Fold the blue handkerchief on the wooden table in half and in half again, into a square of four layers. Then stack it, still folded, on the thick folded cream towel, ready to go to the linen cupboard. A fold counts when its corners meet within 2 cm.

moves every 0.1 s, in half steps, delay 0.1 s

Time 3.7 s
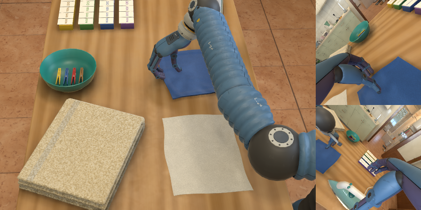C548 R561674573500600500400500496117t515473639i523611642m506611642r489612637e686660631 L513738503507600502597493522040t515486645i523432642m506432642r490430637e564686385

hold
hold
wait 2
L500500500
L498504503499500502500
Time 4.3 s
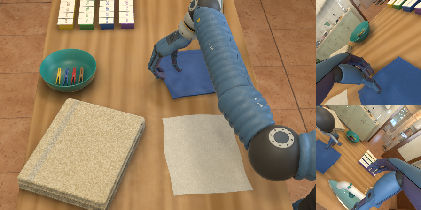C548 R561674573500600500400500495117t515473639i523611642m506611642r489612637e686660631 L514738502507600502597493522040t515486645i523432642m506432642r490430637e564686385

L498506503
L498506503
L497506500
L500508497
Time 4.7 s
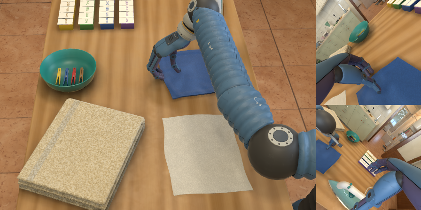C548 R561674573500600500400500495117t515473639i523611642m506611642r489612637e686660631 L513740503507600501597493522040t515486645i523432642m506432642r490430637e564687386

L502508497
L502508497
L501508498
L501508498
